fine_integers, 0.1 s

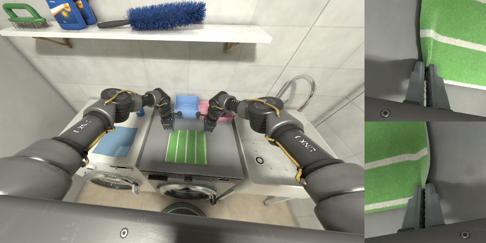R 619 -97 322, -6 21 -98, 100 1 -6, 3. L 614 121 322, -6 -20 -98, -100 0 6, 5. Base. Head 5 50. Camera 127 7 1006, 64 6 -77, 9 -100 0
61940,-9676,32170,-20824,-20860,-1623,331,61434,12075,32154,20945,-20775,1531,508,0,0,0,889,8713

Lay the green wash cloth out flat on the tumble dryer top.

61423,-9713,33949,-20977,-21089,-1949,493,60908,12137,34032,21036,-20944,1971,208,-4,0,-1,885,8714
